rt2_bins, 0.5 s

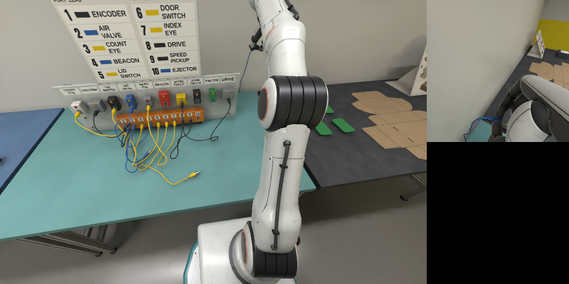R 803 -177 1156, 48 16 -86, 21 -98 -7, 0, tips 25 51 154, 26 81 157, 10 64 88, -14 61 79, -31 59 72. Base. Head -8 49. Camera 20 145 1426, 65 -9 -75, -14 -99 0

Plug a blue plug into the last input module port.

0 128 128 133 128 128 128 255 128 128 128 128 128 128 128 128 128 128 128 128 128 128 128 128 128 128 128 128
